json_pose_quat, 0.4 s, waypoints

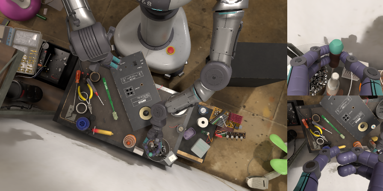R 322 -46 379, 0 0 -100, 0 100 0, 0, tips 0 0 96, 8 7 72, -8 7 72. L 535 171 112, 91 13 -39, 14 -99 0, 9, tips 0 10 96, 8 -10 97, -8 -10 97. Camera 417 100 989, -8 -3 -100, -36 93 0
{"right": {"position": [0.322, -0.046, 0.379], "rotation": [0.000, 0.000, -1.000, 0.000], "gripper": 0.000, "thumb": [0.000, 0.000, 0.096], "index": [0.008, 0.007, 0.072], "middle": [-0.008, 0.007, 0.072]}, "left": {"position": [0.535, 0.171, 0.112], "rotation": [0.037, -0.832, -0.059, -0.550], "gripper": 0.009, "thumb": [0.000, 0.010, 0.096], "index": [0.008, -0.010, 0.097], "middle": [-0.008, -0.010, 0.097]}}

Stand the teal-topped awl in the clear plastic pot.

{"right": {"position": [0.322, -0.047, 0.380]}, "left": {"position": [0.535, 0.172, 0.112], "rotation": [0.039, -0.834, -0.058, -0.548], "gripper": 0.012, "thumb": [0.000, 0.012, 0.096], "index": [0.008, -0.012, 0.097], "middle": [-0.008, -0.012, 0.097]}}
